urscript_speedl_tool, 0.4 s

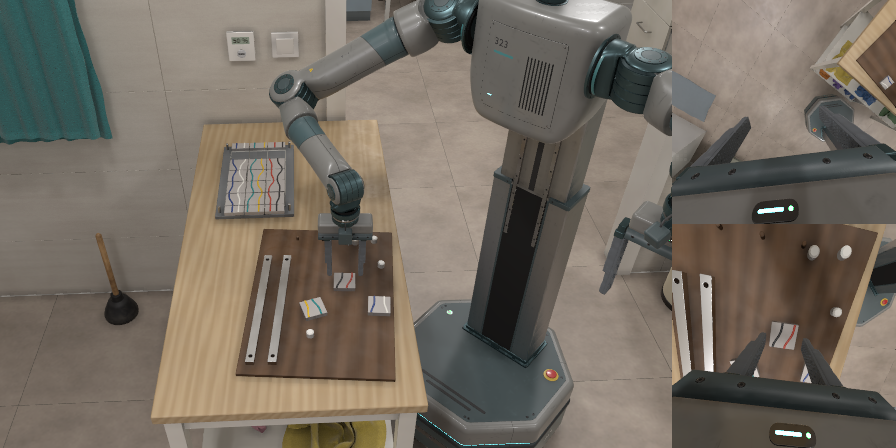R 20 1200 1233, 0 100 0, 100 0 -1, 66. L 483 785 723, 0 100 0, -73 0 68, 128. Base. Camera 1262, 0 65 76, 100 0 0

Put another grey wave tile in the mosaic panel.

speedl(in_tool([0.001, -0.003, 0.028, 0.00, 0.00, 0.00]), a=5) # right
rq_move(123) # right
speedl(in_tool([0.000, 0.000, 0.000, 0.00, 0.00, 0.00]), a=5) # left
rq_move(0) # left
set_base([0.000, 0.000, 0.000])
